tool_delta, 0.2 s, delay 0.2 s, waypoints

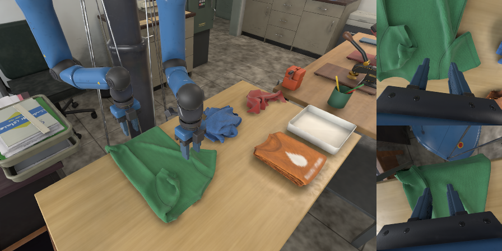R -221 571 618, 0 100 0, 75 0 66, 32. L 12 563 499, 2 100 -2, 75 0 66, 40. Base. Camera 650, 0 66 75, 100 0 0

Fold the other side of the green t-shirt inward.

R500502500501500500500 L500502500502500500500 B449535497
